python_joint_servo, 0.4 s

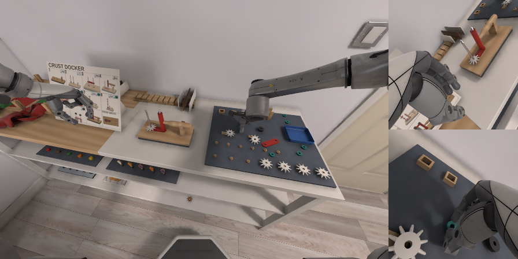R joints 97 59 -111 102 -123 54 -83, 646 -241 17, 0 0 -100, 96 -29 0, 5, tips 17 36 122, 19 65 123, 7 49 68, -11 46 60. L joints 120 107 -130 107 -55 43 144, 511 407 203, 0 0 -100, -78 62 0, 30, tips 15 -28 135, 26 -74 136, 7 -74 135, -11 -44 71. Torso joints 630. Base. Head 0 46. Camera 135 2 530, 70 0 -72, 0 -100 0
right.servo_j([1.686, 1.023, -1.946, 1.774, -2.147, 0.942, -1.440])
right.gripper.move(0.005)
right.move_thumb(0.017, 0.036, 0.122)
right.move_index(0.019, 0.065, 0.123)
right.move_middle(0.007, 0.049, 0.068)
right.move_ring(-0.011, 0.046, 0.060)
left.servo_j([2.093, 1.866, -2.260, 1.873, -0.954, 0.755, 2.521])
left.gripper.move(0.030)
left.move_thumb(0.015, -0.028, 0.135)
left.move_index(0.026, -0.074, 0.136)
left.move_middle(0.007, -0.074, 0.135)
left.move_ring(-0.011, -0.044, 0.071)
torso.move(0.630)
base.move(0.000, 0.000, 0.000)
head.move(0.002, 0.797)

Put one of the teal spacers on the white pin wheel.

right.servo_j([1.696, 1.028, -1.943, 1.776, -2.134, 0.946, -1.452])
right.gripper.move(0.000)
right.move_thumb(0.017, 0.042, 0.121)
right.move_index(0.019, 0.061, 0.121)
right.move_middle(0.007, 0.048, 0.068)
right.move_ring(-0.011, 0.046, 0.061)
head.move(0.003, 0.797)
